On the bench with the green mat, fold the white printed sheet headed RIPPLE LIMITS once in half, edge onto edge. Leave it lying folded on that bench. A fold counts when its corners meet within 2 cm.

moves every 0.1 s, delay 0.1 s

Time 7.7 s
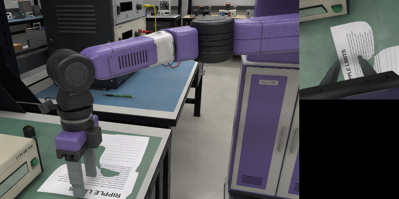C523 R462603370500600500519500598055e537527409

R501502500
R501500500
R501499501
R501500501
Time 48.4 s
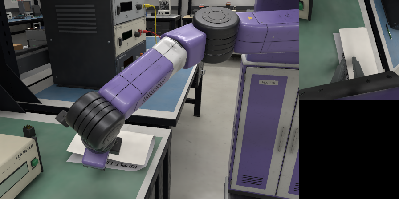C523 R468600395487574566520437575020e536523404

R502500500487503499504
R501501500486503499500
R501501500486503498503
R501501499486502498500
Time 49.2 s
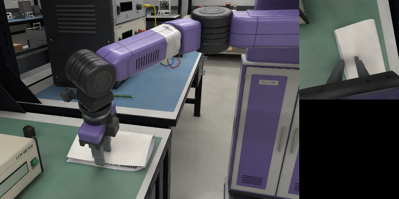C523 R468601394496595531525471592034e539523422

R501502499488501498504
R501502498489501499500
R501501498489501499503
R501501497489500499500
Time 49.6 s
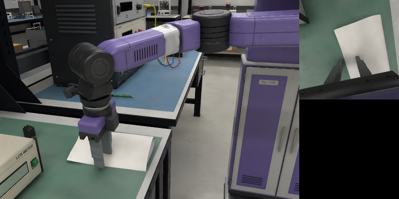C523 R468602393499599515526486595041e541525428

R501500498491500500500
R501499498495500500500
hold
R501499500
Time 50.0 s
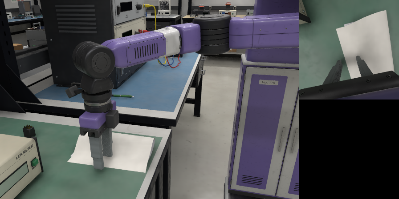C523 R468603392499600501526499596044e543527433

hold
hold
hold
R501496500
R501494500
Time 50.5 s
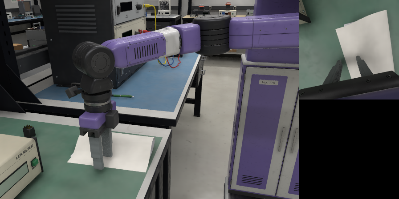C523 R468603392499600501526500596044e543528433

R501493500
R501493500
R501493500
R501493500
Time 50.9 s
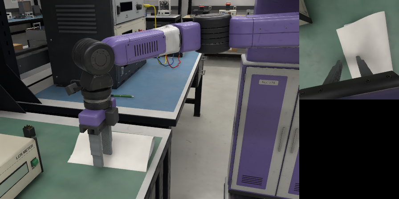C523 R468601392499600501526499596044e543526433

R501493499
R500494499
hold
hold
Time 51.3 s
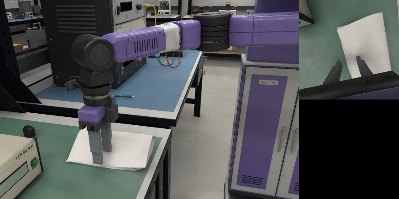C523 R468599392499600501526500596044e542525433

hold
hold
hold
hold
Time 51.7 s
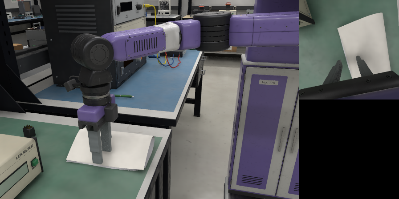C523 R468599392499600501526500596044e542525433

R502499502500500500495
R502500503500500500489
R502501503
R502502502500500500490
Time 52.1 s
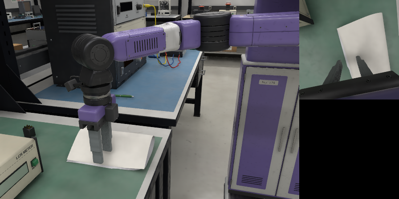C523 R468599393500600501526499596044e543526433

R502502503
R502502503500500500494
R502503503
R501503503500500500495
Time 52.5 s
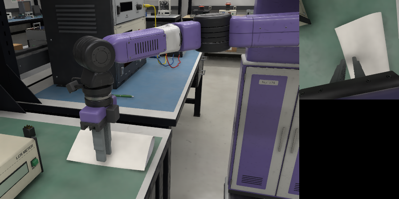C523 R469601394500600501526499596023e543526434

R501503503
R501502503500500500494
R501502503
R501502503500500501497
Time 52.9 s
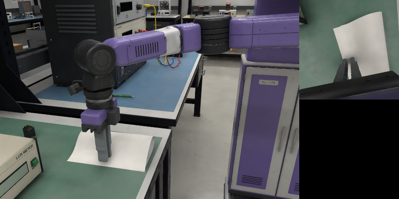C523 R469603395500600501526499596012e543528435

R502502503
R502501503500500500500
R502500502504500498500
R501499500509500497503
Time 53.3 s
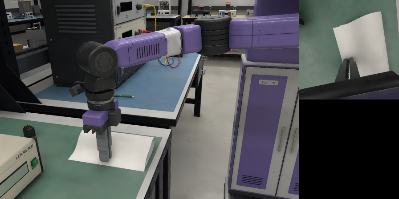C523 R469604396499600501526500596007e544529436

R500498500513500497500
R501497501515500497507
R502496501516500496500
R501495502516500496504e491494461
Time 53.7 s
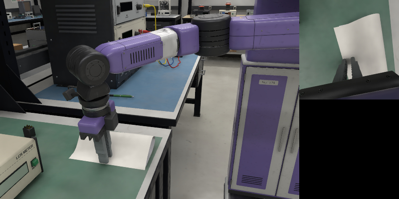C523 R469604397505598518526482595014e540527425

R501495501515500496500
R502494501514500497505
R502494500511500497500
R501496501510500497506
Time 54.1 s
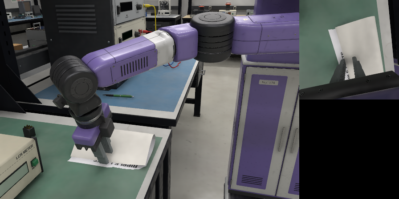C523 R469603397510592537524462589023e537526409

R501496502508500498500
R502496503506500499506
R502496503504500500500
R502496501502499500506
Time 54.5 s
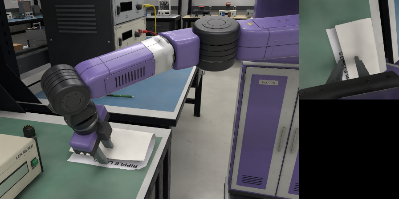C523 R470601399514586550523448583035e536528399

R502496503
R502496504500500500506
R502497503
R502497502500500500506
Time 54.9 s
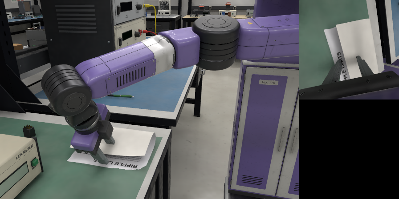C523 R470600399513585551522447582047e536527400

R502497503
R502496503500500500506
R502496503
R502496503500500500506
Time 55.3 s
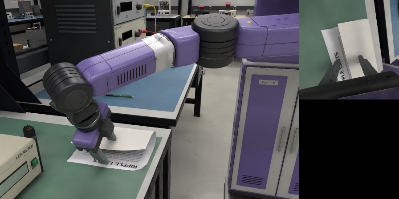C523 R471599401514585551522447582059e536526402

R502496503
R501496503500500500506
R501497503
R502497503499500500506
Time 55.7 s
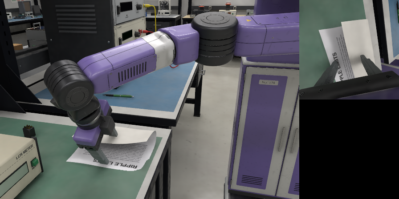C523 R471598402514585551522447582071e536526403

R502497503
R502497503499500501505
R502498502498500501500
R502498503498500500504
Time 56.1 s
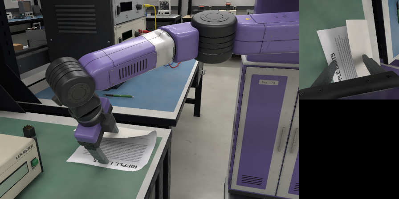C523 R471598403514585551522448582082e537525406

R502498502499500500500
hold
R501498501
hold
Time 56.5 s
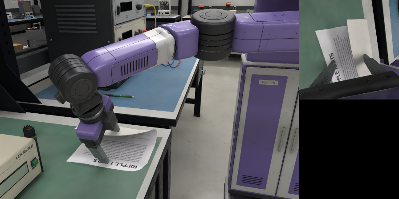C523 R472597404513586549522449583086e537524409

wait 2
R500498500496500501496
R500497499493500502493
R500496499492500502500
R500497497492500502497
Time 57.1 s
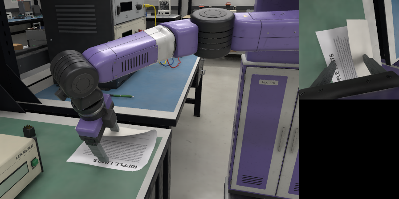C523 R471597404512589544523454586078e537523413

R499497497491501503500
R499497497491500503496
R499498496491500502500
R500498495491500502497
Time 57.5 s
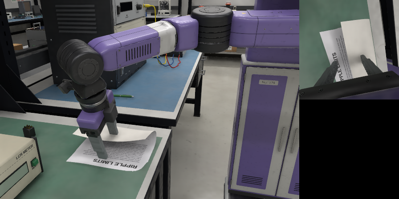C523 R470597402508594533525466591071e539522421

R500498495491500503500
R501499494491500503496
R500500493491500502500
R500499495492500502497
